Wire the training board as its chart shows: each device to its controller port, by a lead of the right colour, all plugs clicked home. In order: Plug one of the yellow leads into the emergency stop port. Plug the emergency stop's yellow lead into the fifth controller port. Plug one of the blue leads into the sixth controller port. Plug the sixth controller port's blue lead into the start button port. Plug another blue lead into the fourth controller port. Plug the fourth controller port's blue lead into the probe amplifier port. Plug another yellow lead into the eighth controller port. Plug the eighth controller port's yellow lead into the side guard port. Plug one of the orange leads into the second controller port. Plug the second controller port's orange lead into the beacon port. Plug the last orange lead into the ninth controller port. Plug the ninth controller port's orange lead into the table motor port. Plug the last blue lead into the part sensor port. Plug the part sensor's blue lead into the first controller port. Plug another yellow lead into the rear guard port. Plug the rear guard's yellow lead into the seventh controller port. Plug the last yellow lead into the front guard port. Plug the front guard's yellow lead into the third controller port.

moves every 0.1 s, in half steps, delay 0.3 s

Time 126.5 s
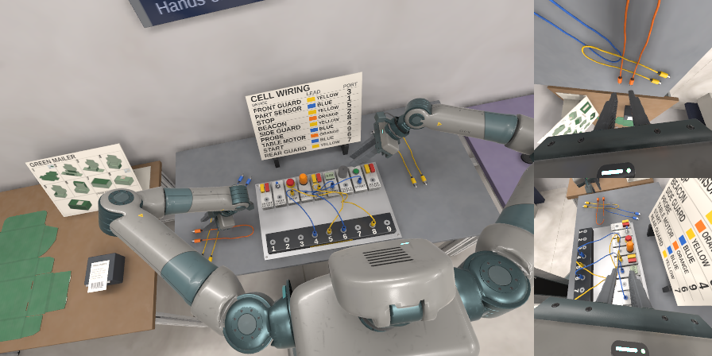C562 R538735382439579493514520597027e653680346 L396765338432573494525515404027e376664315

R615466529478546467500 L470536484
R615466529480548467500 L479522491
R617466531484548468500 L486512496
R619468533486550468500
R617468531488550468500
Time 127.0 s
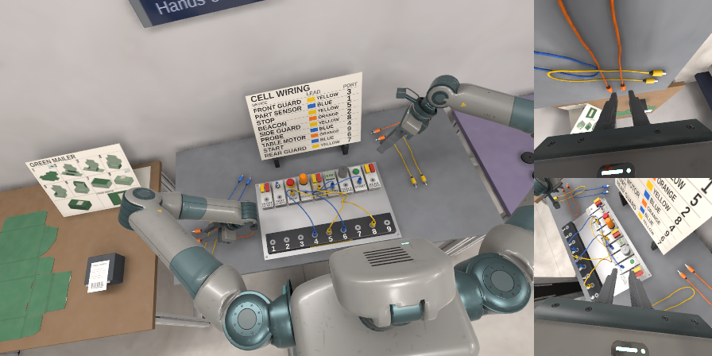C562 R563728389456590494550529581027e660669341 L392776332424564493509500400027e382676321

R617468531488550468500e505466491
R617466531492552469500e503466492
R617466531494552469500e501466494
R619466531496552469500
R621468532498550469500
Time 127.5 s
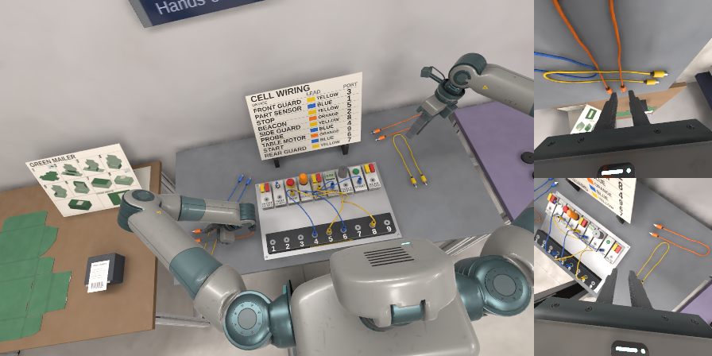C562 R588722396476597497581522554027e663662336 L391777331424564493509500400027e381677320

R621474534500546472500
R611496530501534478500
R595516526502522486500
R564530516
R533532508
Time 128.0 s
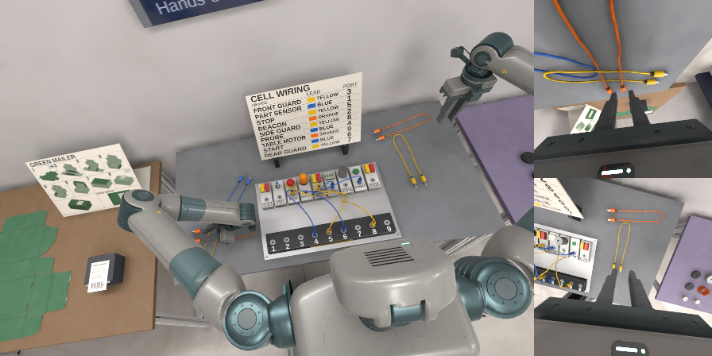C562 R614715403495600500598505520027e665657334 L391777331424564493509500400027e381677320

R510526501
R502516498
hold
hold
R498498498
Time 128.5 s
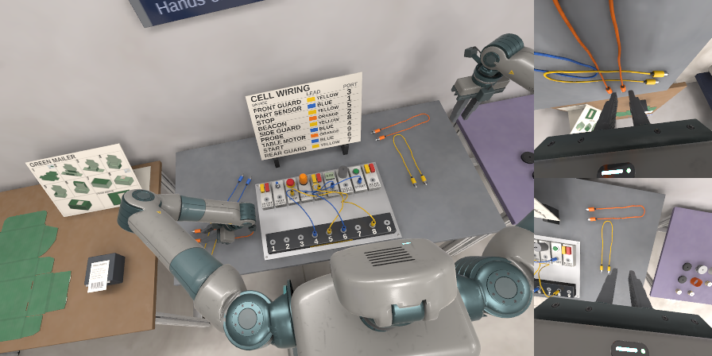C562 R624721406500600500599500513027e666659332 L391777331424564493509500400027e381677320

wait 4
R498498498
hold
hold
L484510496500502500500e488518482
L467522494e473528462
L449536491e464536449
R497496496 L443540491e465538445
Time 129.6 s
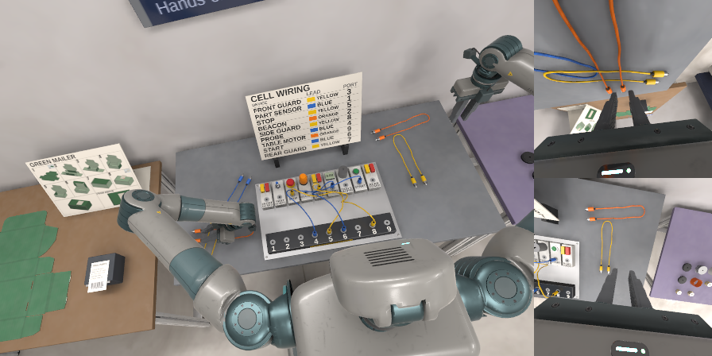C562 R624722406500600500599500514027e666659332 L391777331424564493509500400027e381677320

L449538491e472532454
L462528495e483520472
L478518497
L492512499
L498506498
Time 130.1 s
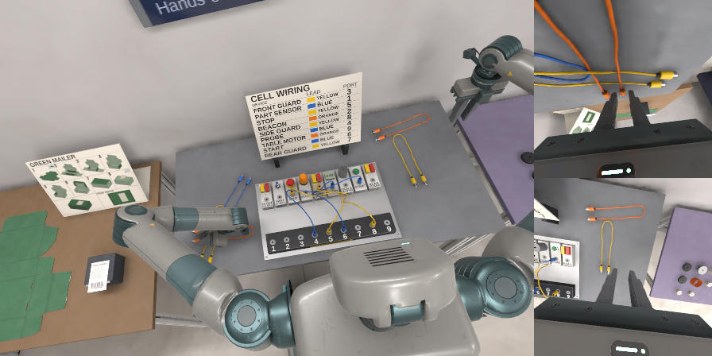C562 R624722406500600500599500514027e666659332 L382784330424564493508500400027e374684311

L498506498500502500473
hold
hold
hold
hold
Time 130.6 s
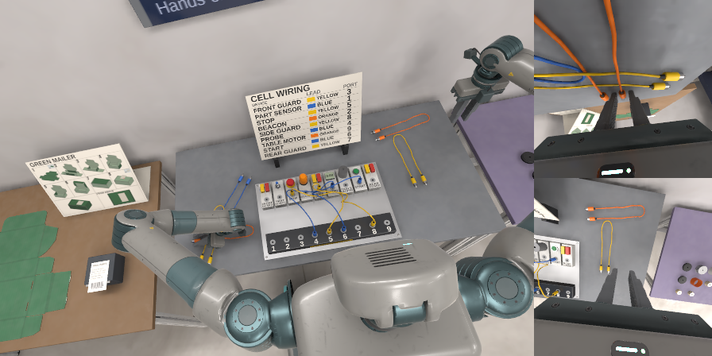C562 R625722406500600500599500514027e666659332 L379786330423564494508500400024e374685309

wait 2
L498490498
L500470498
L512434500
L530402500
L556378503500498498500
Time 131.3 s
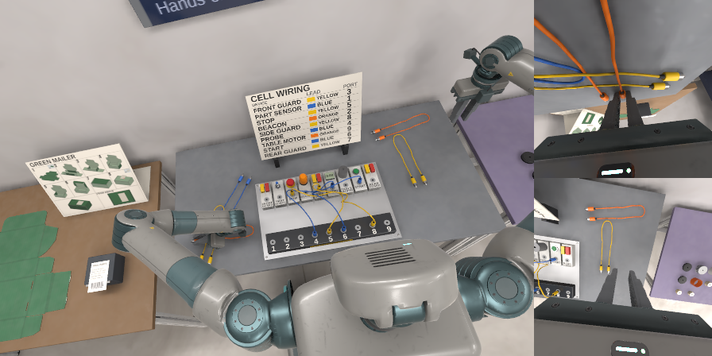C562 R624722406500600500599500514027e666659332 L379786330423564494507500400014e374685309

L578368508500498498500e513438528
Re495496505 L595366514501498492500e523434539
L604368519502500488500
L601370527503500480500
L591366532503500476500
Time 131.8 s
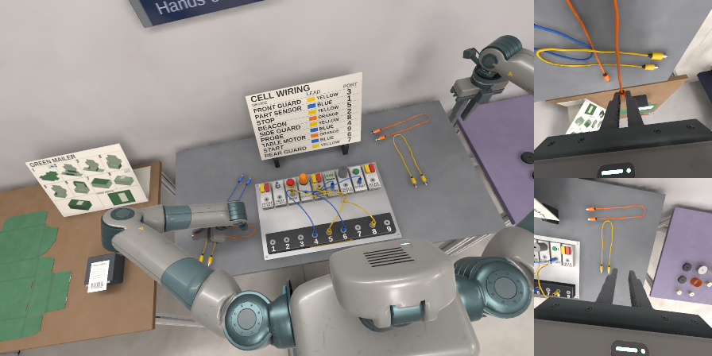C562 R624722406500600500599500514027e666659332 L387766331425566495507500400014e372675308

L565358530504498472500
L533352526502498470500e477408447
L490352517502498468500e456420404
L455356508504498468500
L427362503504500468500
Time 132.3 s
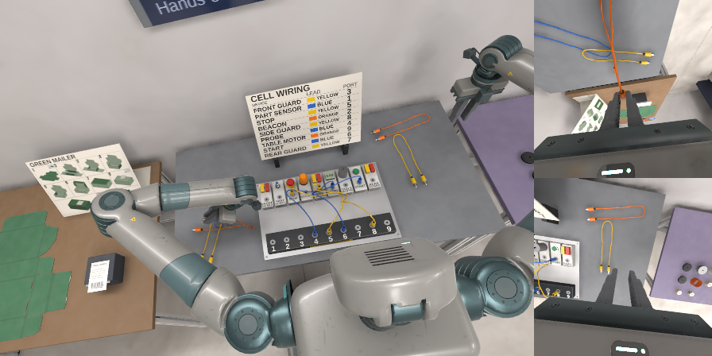C562 R624722406500600500599500514027e666659332 L407738337435576497507502400014e375659312

L411368501504500468500
L411376501504500470500e463482378
L421384502503498474500e480468405
L439400502503500480500e492464434
L458414501502500484500e497474459
